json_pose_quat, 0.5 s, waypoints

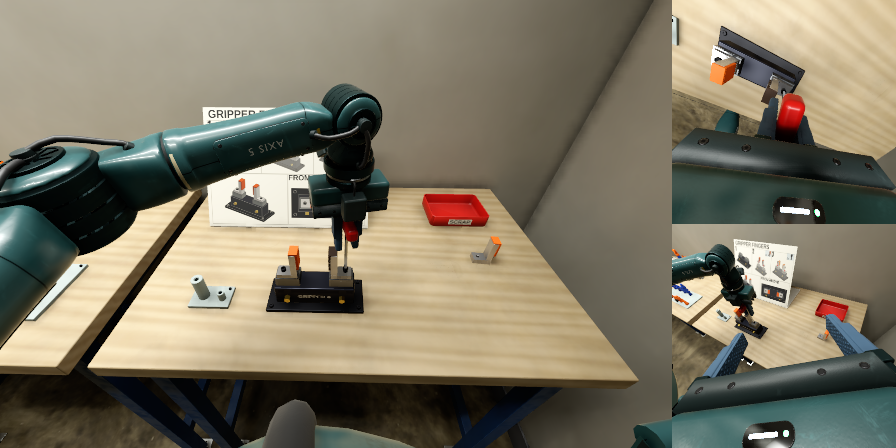R 263 -337 382, 82 36 -45, 45 -89 10, 110. L 453 -74 154, 0 0 -100, 7 -100 0, 17. Base. Head -8 39. Camera 114 -11 469, 77 -10 -63, -13 -99 0
{"right": {"position": [0.263, -0.337, 0.382], "rotation": [0.080, -0.821, -0.220, -0.520], "gripper": 0.110}, "left": {"position": [0.453, -0.074, 0.154], "rotation": [0.000, 0.999, 0.037, 0.002], "gripper": 0.017}, "base": [0.000, 0.000, 0.000], "head": [-0.132, 0.681]}

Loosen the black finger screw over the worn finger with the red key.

{"left": {"position": [0.451, -0.072, 0.153], "rotation": [-0.001, 0.847, 0.532, 0.001], "gripper": 0.000}, "head": [-0.134, 0.679]}
